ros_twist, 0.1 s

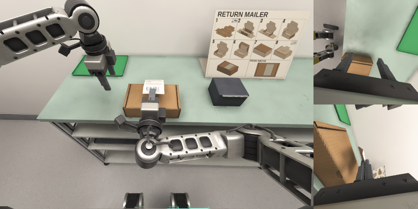R 422 15 123, 100 -4 -4, 4 0 100, 0. L 483 176 132, 8 0 -100, 100 -2 8, 70. Base. Head 0 52. Camera 116 0 444, 62 0 -78, 0 -100 0

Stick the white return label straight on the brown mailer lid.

right_twist: {linear: {x: -0.002, y: 0.005, z: -0.003}, angular: {x: -0.01, y: -0.01, z: 0.03}}
right_gripper: {position: 0.000}
left_twist: {linear: {x: 0.000, y: 0.000, z: 0.000}, angular: {x: 0.00, y: 0.00, z: 0.00}}
left_gripper: {position: 0.070}
cmd_vel: {linear: {x: 0.000, y: 0.000}, angular: {z: 0.00}}
head: {pan: 0.00, tilt: 0.00}
